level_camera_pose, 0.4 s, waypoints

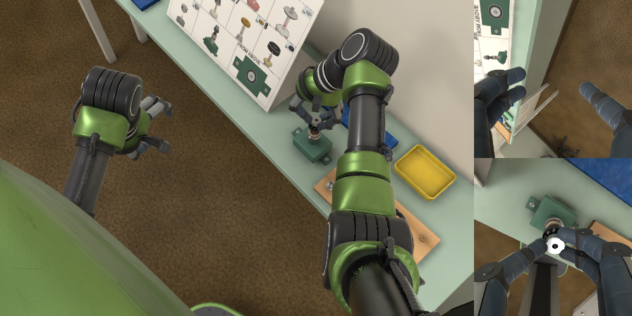R 114 865 514, 2 100 0, 97 -1 -25, 10, tips 0 -14 144, 12 13 146, -12 13 146. L -213 821 482, 20 82 53, -48 56 -68, 60, tips 0 39 146, 12 -38 146, -12 -38 146. Base. Camera 1867, -5 89 44, 100 6 0
R528716379502600500597499475010t500500500i500500500m500500500 L447705370520582553452556432060t500500500i500500500m500500500 B500500500

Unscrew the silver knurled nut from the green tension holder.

R528716378501600500587500550000t500504498i500497499m500497499 Lt500501500i500499500m500499500
